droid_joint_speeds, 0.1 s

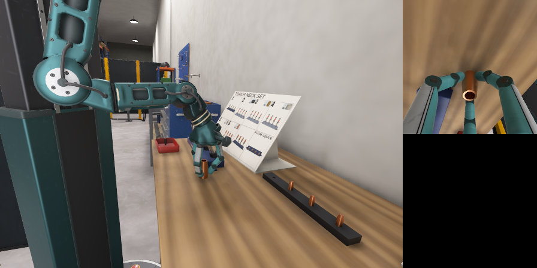R joints -49 -22 115 -17 -57 -153, 254 159 25, 0 0 -100, -90 -44 0, 26, tips 0 -21 153, 18 10 153, -19 11 152. Torso joints 813. Base. Camera 415 -341 283, -32 91 -26, 94 34 4

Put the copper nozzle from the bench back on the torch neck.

[0.00, 0.00, 0.00, 0.00, 0.00, 0.00, 0.95, 0.000, 0.075, -0.068, -0.087, -0.054, -0.106, 0.085, -0.053, -0.104, 0.000, 0.000, 0.000, 0.00]
